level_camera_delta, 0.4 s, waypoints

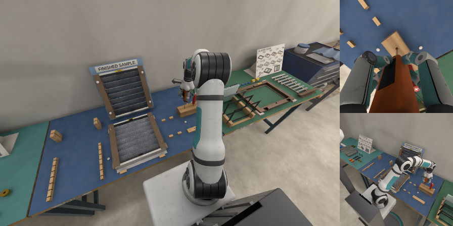R 121 641 702, 0 100 0, 92 0 40, 42, tips 0 -26 146, 27 -8 146, 17 26 145, -17 25 145, -25 -8 146. Base. Camera 846, 0 77 64, 100 0 0

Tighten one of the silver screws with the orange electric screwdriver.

R499479501500500500485t500523486i466509478m485472483r515471482l534510477 B500500500
